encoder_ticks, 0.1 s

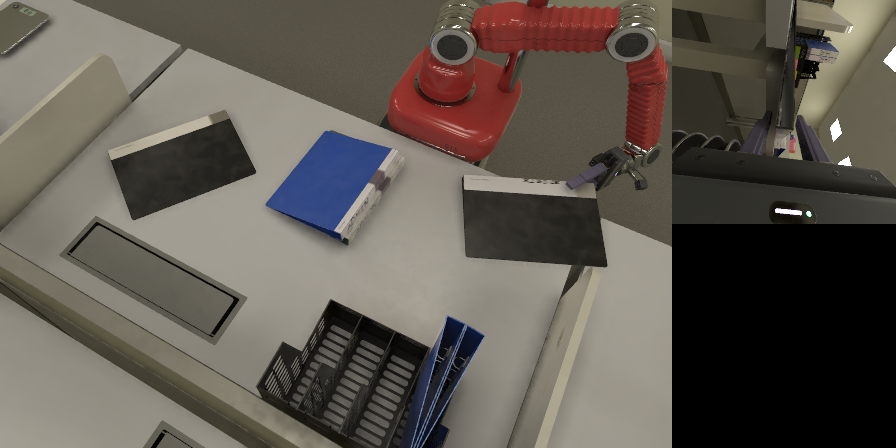R joints -101 70 88 -50 104 73, 148 427 12, 86 -52 -1, 0 -1 100, 45. Camera 1155 269 1171, -45 -25 -86, -48 88 0
904,2840,3049,1474,3235,2879,45

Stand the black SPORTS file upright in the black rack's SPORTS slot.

904,2840,3049,1475,3235,2879,5
